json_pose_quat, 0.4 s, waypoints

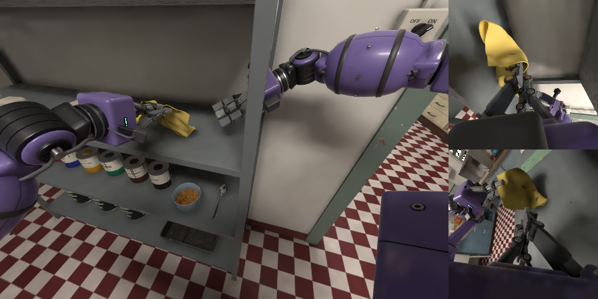R 603 -248 1008, 30 83 -47, 33 -56 -76, 0. L 669 -88 1036, 63 -73 -26, 17 -20 96, 0. Camera 214 -42 1231, 68 -38 -62, -48 -87 0
{"right": {"position": [0.603, -0.248, 1.008], "rotation": [0.465, -0.854, -0.076, -0.219], "gripper": 0.000}, "left": {"position": [0.669, -0.088, 1.036], "rotation": [0.568, 0.746, 0.276, 0.213], "gripper": 0.000}}

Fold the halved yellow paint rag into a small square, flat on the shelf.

{"right": {"position": [0.604, -0.248, 1.008]}, "left": {"position": [0.674, -0.100, 1.080], "rotation": [0.572, 0.741, 0.279, 0.214], "gripper": 0.001}}
